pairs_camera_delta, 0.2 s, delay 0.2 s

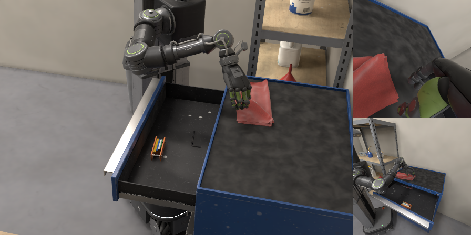R 216 -58 1698, -3 81 59, 46 53 -71, 41, tips 16 21 113, 24 78 114, 6 79 115, -11 78 111, -28 80 98. Camera 1976, 2 -81 -58

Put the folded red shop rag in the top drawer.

position x=+48 y=+5 z=+5 rotation rx=-0.7 ry=+14.6 rz=+10.4 grip=+1 thumb thumb_x=+0 thumb_y=+0 thumb_z=+0 middle middle_x=+0 middle_y=+0 middle_z=+0 ring ring_x=+0 ring_y=+0 ring_z=+0 little little_x=+0 little_y=+0 little_z=+0
